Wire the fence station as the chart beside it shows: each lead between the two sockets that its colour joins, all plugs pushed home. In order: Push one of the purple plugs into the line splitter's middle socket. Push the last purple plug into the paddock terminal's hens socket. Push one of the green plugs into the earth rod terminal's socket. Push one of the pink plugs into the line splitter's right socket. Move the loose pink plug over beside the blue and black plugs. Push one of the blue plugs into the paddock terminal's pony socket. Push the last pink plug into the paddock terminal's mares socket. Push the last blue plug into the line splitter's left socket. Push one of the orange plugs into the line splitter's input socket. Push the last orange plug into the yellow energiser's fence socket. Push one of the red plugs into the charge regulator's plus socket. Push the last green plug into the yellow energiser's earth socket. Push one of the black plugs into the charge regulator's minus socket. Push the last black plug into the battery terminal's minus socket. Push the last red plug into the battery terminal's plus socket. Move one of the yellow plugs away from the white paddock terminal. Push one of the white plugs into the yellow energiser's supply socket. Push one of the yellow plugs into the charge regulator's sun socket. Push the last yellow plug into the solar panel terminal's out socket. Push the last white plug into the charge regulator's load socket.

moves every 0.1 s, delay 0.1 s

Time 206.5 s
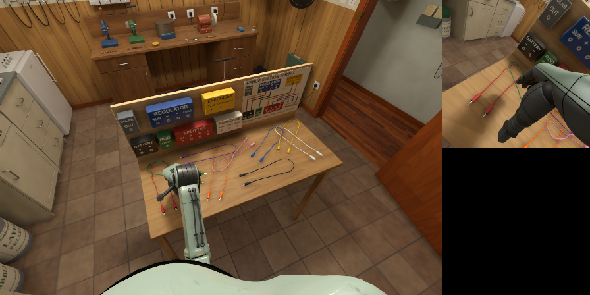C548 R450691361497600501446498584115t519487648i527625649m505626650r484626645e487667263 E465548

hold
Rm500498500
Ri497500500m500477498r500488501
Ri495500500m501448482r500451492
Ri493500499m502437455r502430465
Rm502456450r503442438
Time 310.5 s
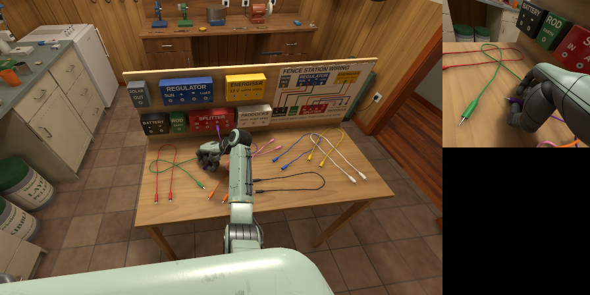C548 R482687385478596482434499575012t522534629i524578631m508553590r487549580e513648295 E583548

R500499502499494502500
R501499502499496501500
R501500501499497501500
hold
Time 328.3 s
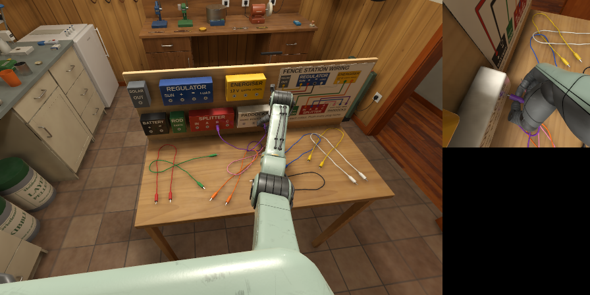C548 R550663430451577541586551505002t522540629i524570631m508553589r487549579e532621318 E583548

Rt501507496i501493496m500500497r500500497
Rt502513493i503488492m500500496r500500496
Rt502514493i503487492
Rt502515493i503486492m500500496r500500497
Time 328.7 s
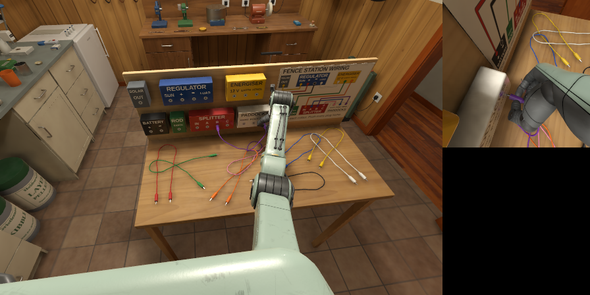C548 R550663430451577541586551505000t523542627i525568630m508553586r487549577e532621317 E583548

Rt501514494m500500496r500500497
Rm500500496r500500497
Rt501513494i493486492m500500496r500501497
Rm500500496r500501497
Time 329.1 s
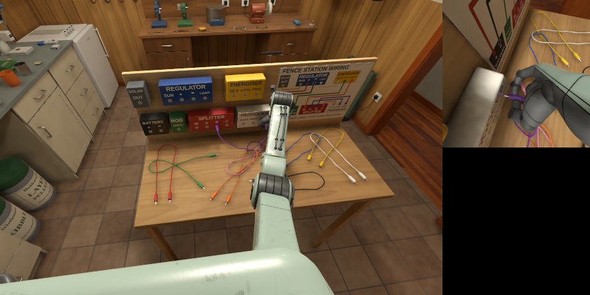C548 R550664429451577541586552504000t523543627i535567630m508553582r487549573e532621317 E583548

hold
Rt502513493i492486490m500501497r500501497
R497495502
R497497503
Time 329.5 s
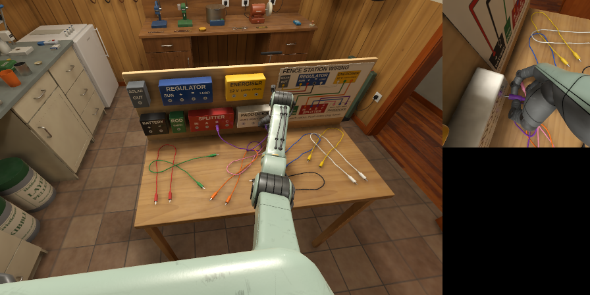C548 R550663430451577541585552504000t523544628i532568630m508553577r487550570e532620317 E583548

R498500503501499499500t505513494i501485492r500501499
R499500503
R499500504
R500500504
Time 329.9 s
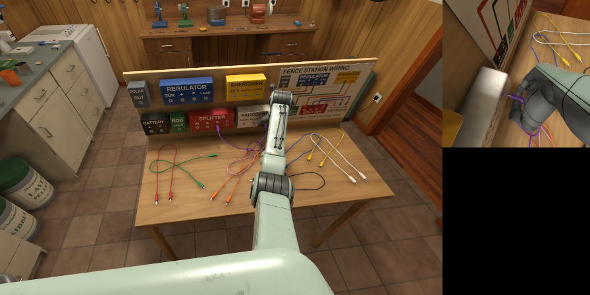C548 R550663431452577541586551506000t522543627i525568630m508554576r487551568e532620318 E583548

R500500504
R500500504
R499499505
R498499506
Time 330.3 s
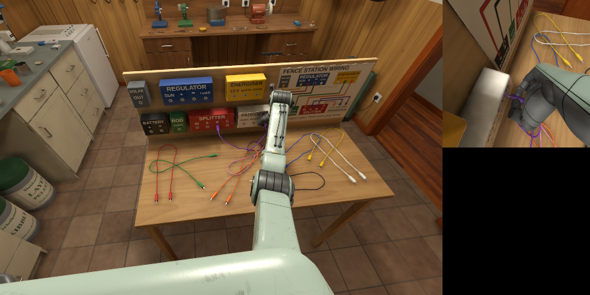C548 R550663432452577541586551506000t524544627i525566629m508554576r487551568e532619319 E583548

R498500506
R498499506
R498499506
R499499505
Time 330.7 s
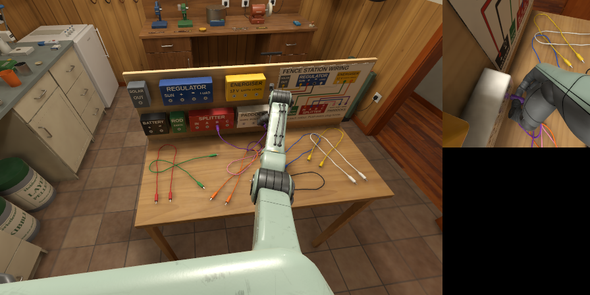C548 R550663433452577541586551506000t523544627i525566629m508554576r487551568e532618320 E583548

hold
hold
R499499504
R498499505
R498499505
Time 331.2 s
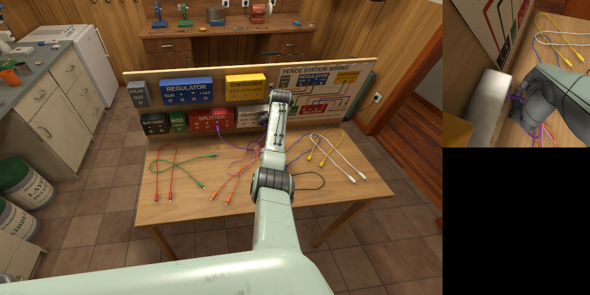C548 R550663433452577541586551506000t524544627i525566629m508554576r487551568e532617320 E583548

R498498506
hold
hold
hold
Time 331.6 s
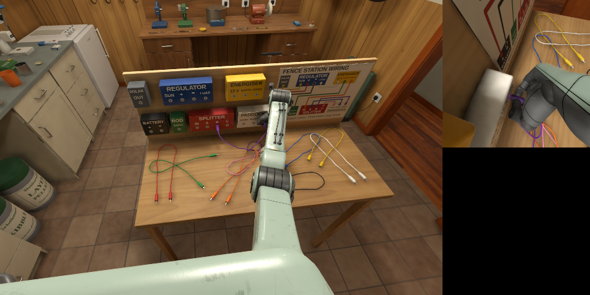C548 R550663434452577541586551505000t523545627i525566629m508554576r487551568e532616321 E583548

R499499504
R499499503
R499499502
R499499501
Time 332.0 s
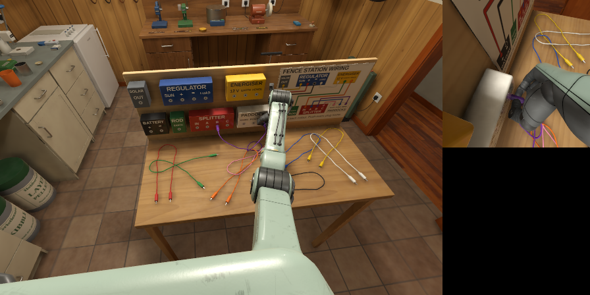C548 R550663433452577542586551505000t523544627i525566629m508554576r487551568e532617320 E583548

R499499500
R499499499
R499499498t501512494i502488493
R499499497
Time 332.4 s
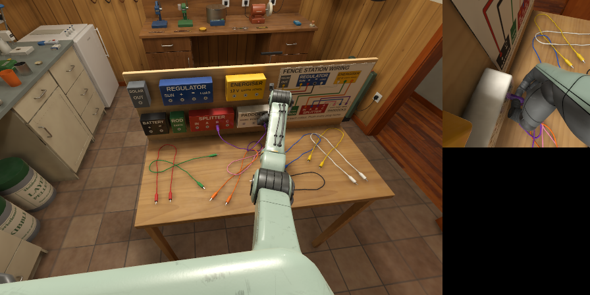C548 R550663432452577541586551506000t524544627i525566629m508554576r487551568e532618319 E583548

hold
hold
R500499498t501509496i502491495
R499499499t500503499i500497499
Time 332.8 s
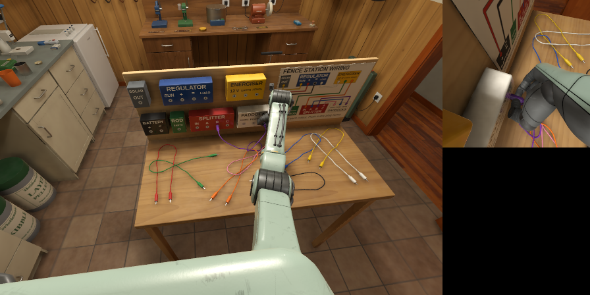C548 R550663432452577541586551506000t524545627i525566629m508554576r487551568e532618319 E583548

Rt500499500i499500500
hold
Rt500499500i500500499
R500500500t500499500i500500499
Rt500497500i500502499
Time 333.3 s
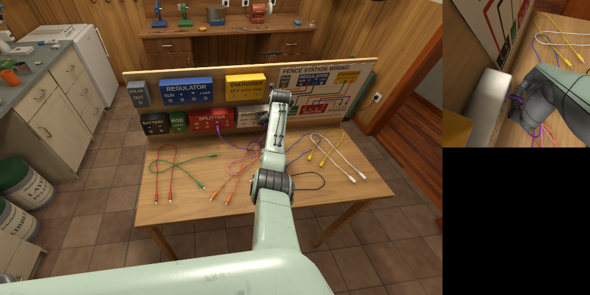C548 R549663432452577541586551506000t524543628i524568630m508554576r487551568e532618319 E583548

Rt499492500i499508500m500499504r500499503
Rt499492501i499510500m500498508r500498507
Rt499495501i499507501m500498509r500497508
Rt499499501i500502501m500500507r500499507
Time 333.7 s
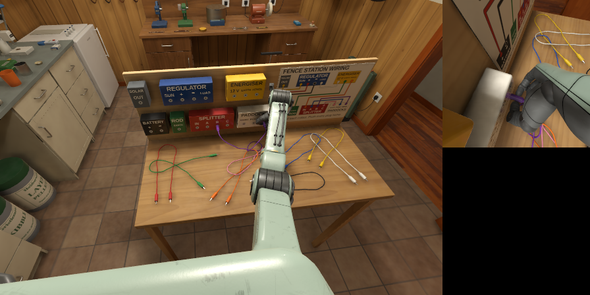C548 R550663433452577541586551506009t524536628i524576630m508552580r487550571e532618319 E583548

Rm500501505r500500505
Ri500499500r500500503
Rm500500502
Rm500500502r500500501
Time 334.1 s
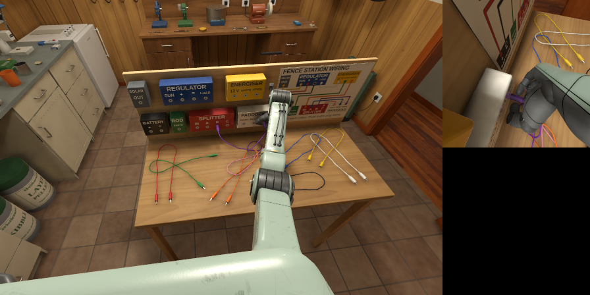C548 R550663433452577541586551506011t523535629i524578631m508552588r487549579e532618319 E583548

hold
hold
R502498498i500501500m499500501
R504494496
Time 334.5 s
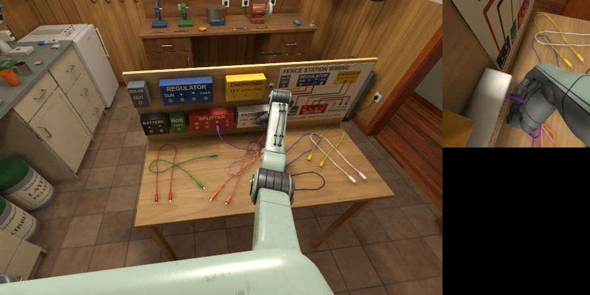C548 R550663433452577541586551506011t523535629i523578631m508552589r487549580e532618319 E583548

R507490491
R509487486500499500500
R505489478500495498500
R499492472500490497500
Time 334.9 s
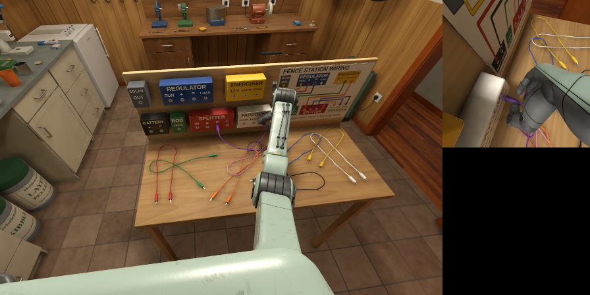C548 R552659429452577541586551506011t523535629i523578631m507552590r487549580e534621317 E583548

R493496472500487496500
R491497476500485495500
R490499479500484494500
R490499481500485494500
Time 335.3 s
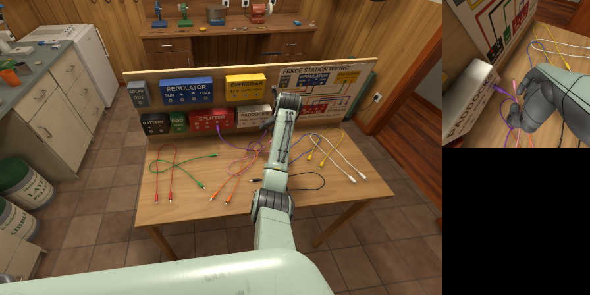C548 R550656417451580533587544522011t523535629i523579631m507552590r487549580e533631310 E583548

R490499482500485495500
R490499484500485495500
R490499485499485494500
R489499485499485494500
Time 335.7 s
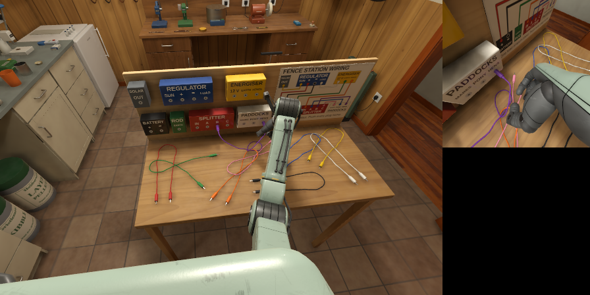C548 R545656408452585522584536541011t523535629i523579631m507552590r487549580e531637305 E583548

R488498486500485494500
R488499487500485494500
R488499488500485494500
R488499489500486494500
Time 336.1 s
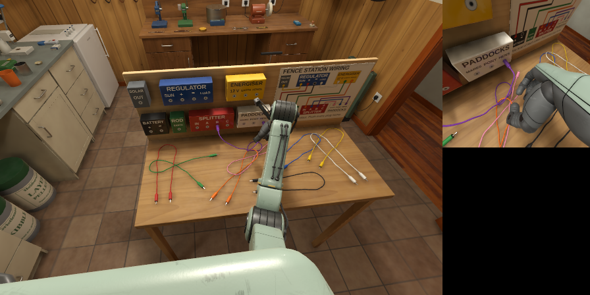C548 R540656400457590511575528559011t523535629i523579631m507552590r487549580e528641302 E583548

R487499489499486493500
R485499490499486493500
R485499491500486493500
R485500492500486493500
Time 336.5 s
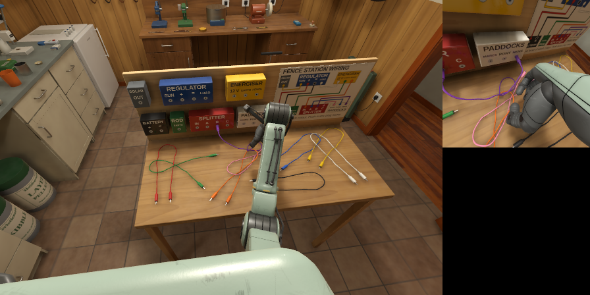C548 R535656395465594502563521574011t523535629i523579631m507552590r487549580e525643300 E583548

R482500494499486492500
R480500497499487491500
R478501498500488491500
R478502498501488491500
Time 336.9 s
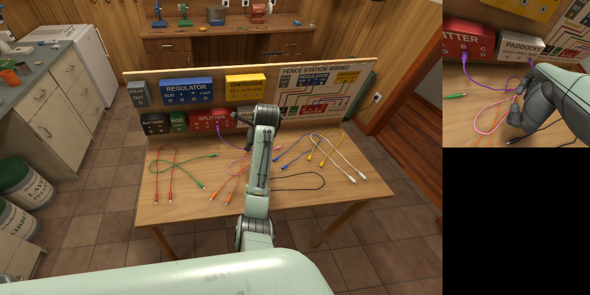C548 R528657392478597496548515586011t523535629i523579631m507552590r487549580e521645299 E583548

R477503498501488490500
R476504499501488490500
R476505499501488490500
R477506499501488489500
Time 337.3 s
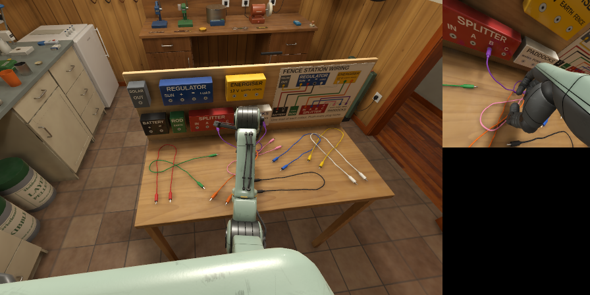C548 R519658391494600494533507594011t523535629i523579631m507552590r487549580e514647297 E583548

R477507500501488489500
R477507500502489490500
R477508500502489490500
R476509499502489489500
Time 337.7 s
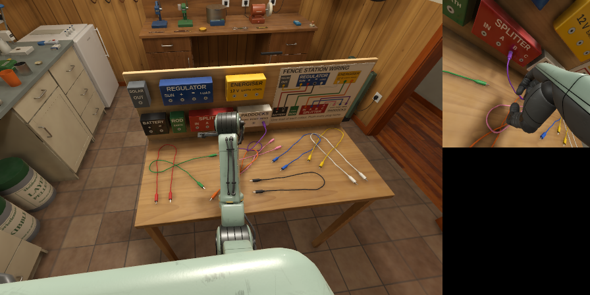C548 R510662391512599496517502599011t523535629i523579631m507552590r487549580e507649294 E583548

R477510499502489489500
R477510501502488490500
R477512501502488490500
R477515502502489489500
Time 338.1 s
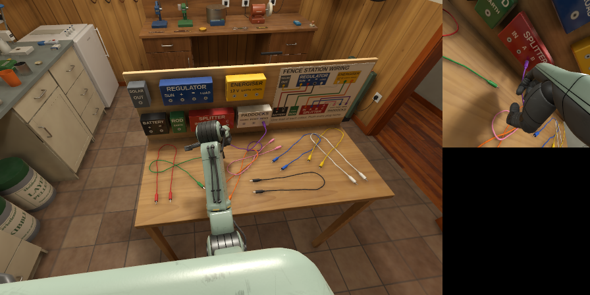C548 R501666391528596502499498600011t523535629i523579631m507552590r487549580e501652290 E583548

R477518504502489489500
R479522508502490491500
R487525513501494495500
R494524518
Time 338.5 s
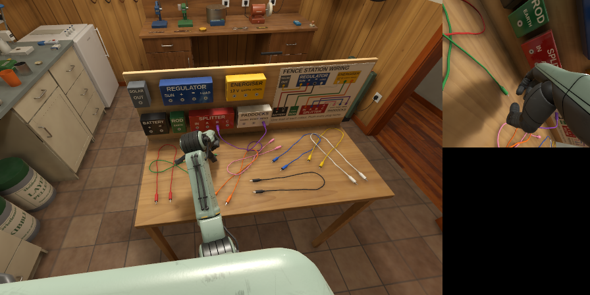C548 R492674394542590510482498598011t523535629i523579631m507552590r487549580e496654286 E583548

R499519518501499500500
R502514515
R502509510
R502504506
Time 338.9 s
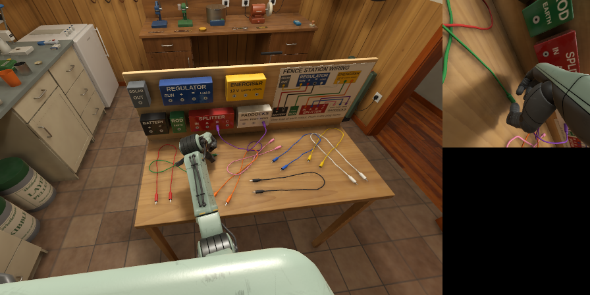C548 R491683401544589511480498598011t523535629i523579631m507552590r487549580e496652288 E583548

R501502502
hold
R500500500
hold
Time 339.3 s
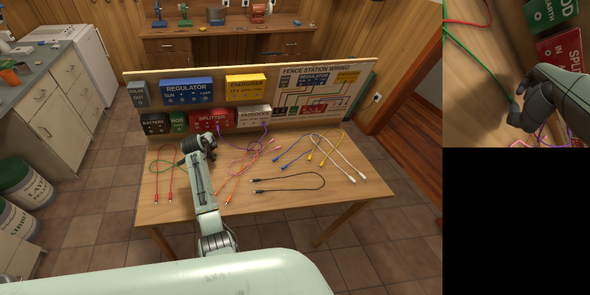C548 R491684403543589511480497598011t523535629i523579631m507552590r487549580e496651289 E583548

hold
R501501500
R501503501
R500506501
R500508502
R500509502
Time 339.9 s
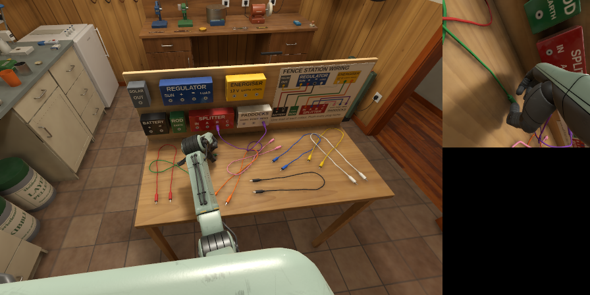C548 R492685403543589511480497598011t523535629i523579631m507552590r487549580e496651289 E583548

R500508502
R501506501
R501504500
R500503500
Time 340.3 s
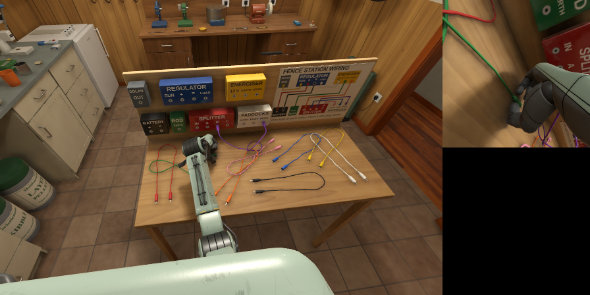C548 R492689404544589511480497598011t523535629i524578630m507552590r487549580e496651289 E583548

hold
Rt500499500
hold
Rt500501500i500499501
Rt500505500i500496501
hold
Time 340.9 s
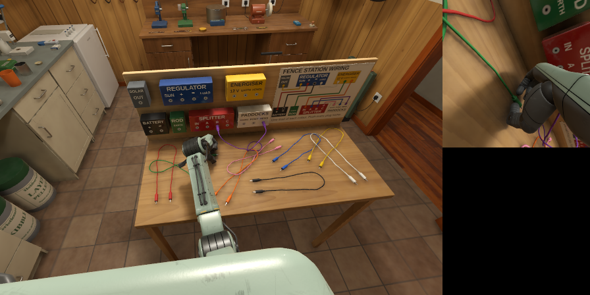C548 R492689405543589512480497598011t522535629i524578630m507552590r487549580e496651290 E583548

R501503499i501495500
Ri501495500
Ri501495500
Rt500501500i500496500
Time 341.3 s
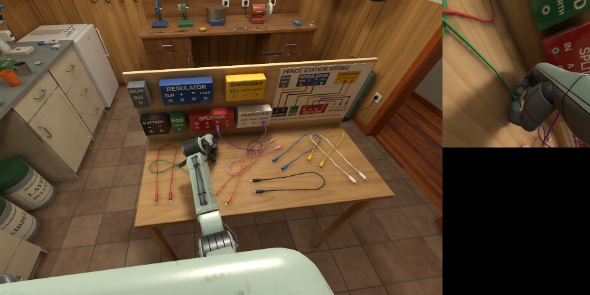C548 R492689405543589512480497598004t523540629i524573630m507552590r487549580e496651290 E583548

Rt500503500i500496501
Rt500503500i500496501
Rt500504500i501496501
Rt500500499i500499499m501500499
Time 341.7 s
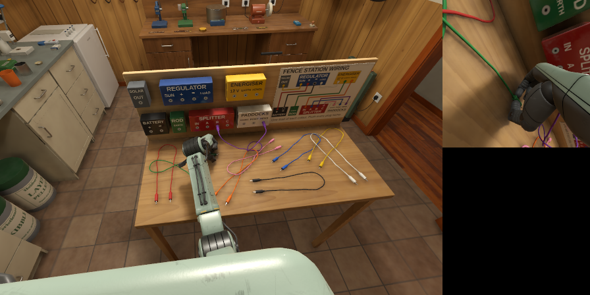C548 R492689405543589512480497598000t522541629i524570631m507552590r487549580e496651290 E583548

Rt500502498i500497498m501500497r500500498
R501501498t501505497i501495497m500500496r500500496
R500497499t501506497i501494498m500500496
R500493500t501506498m500500496r500500496
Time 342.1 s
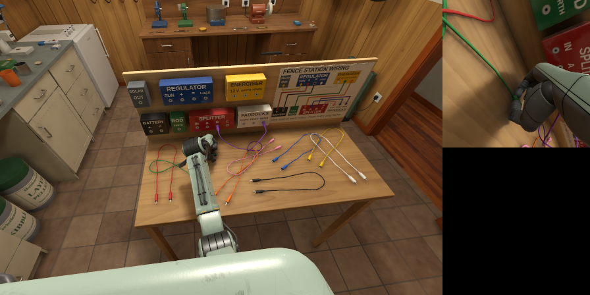C548 R492689404543589512480497598000t522542628i524569630m508552587r487549578e496651289 E583548

R500490500t500504499i500497499m500500496r500500497
R500490499t500503499m500500496r500500497
R500490500m500500496r500501497
R500493500r500501497
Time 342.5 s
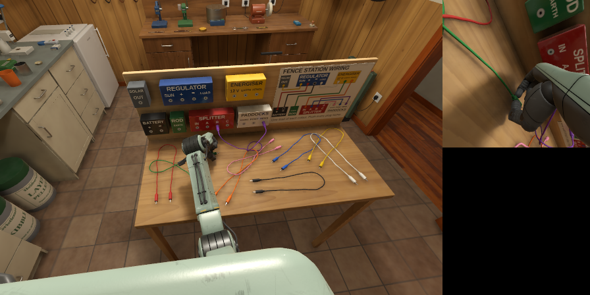C548 R492685404543589512480497598000t522542629i524569630m508552582r487549573e496651290 E583548

R500497500m500501498
hold
hold
R499498500
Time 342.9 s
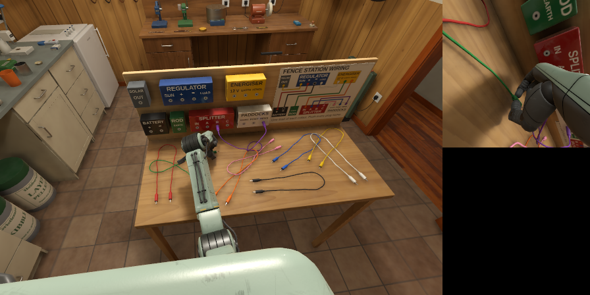C548 R492683404543589512480497598000t522542629i524569630m508553579r487550570e496651290 E583548

R498495500
R497491499
R495488499
R491484499
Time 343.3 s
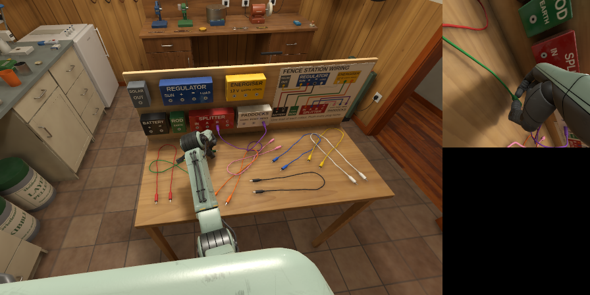C548 R491681404543589512480497598000t522542629i524569630m508553579r487550570e495650291 E583548

R488482498
R484483498499499499500
R482484499498497499500
R480485500497494499500
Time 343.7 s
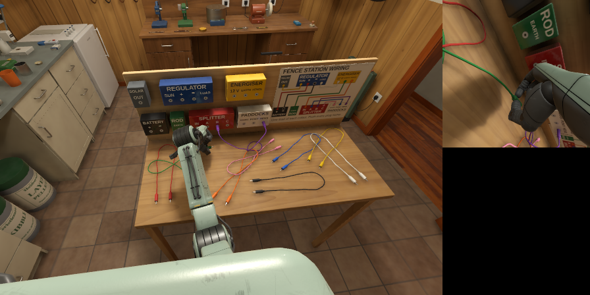C548 R485673404544589512478498598000t522542629i524569630m508553579r487550570e493648293 E583548

R480487500496492498500
R481489500495491498500
R481491501495490498500
R483493501495489498500
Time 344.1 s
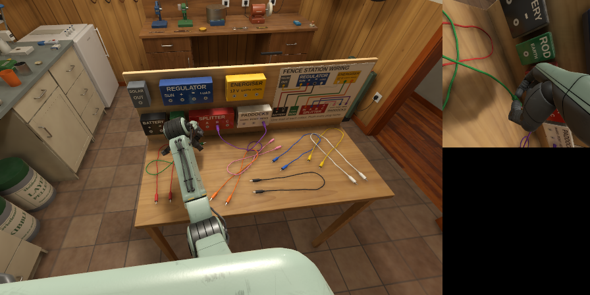C548 R476668404545589511466505594000t522542629i524569630m508553579r487550570e489644297 E583548

R484494501495489498500
R485494502495489498500
R485495502495489498500
R484496501495490498500
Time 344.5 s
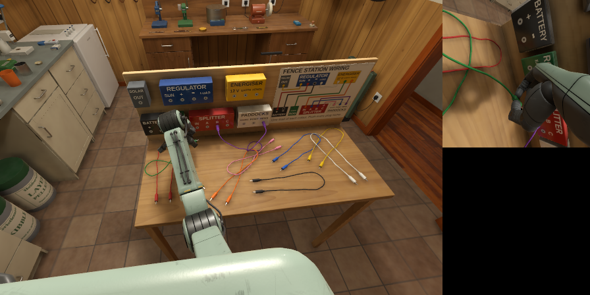C548 R470665405546588512451513586000t522542629i524569630m508553579r487550570e486640301 E583548

R485498501495490498500
R485498501495489498500t501503499r500501500
R486498501495489499500
R487498501496491499500r500501499
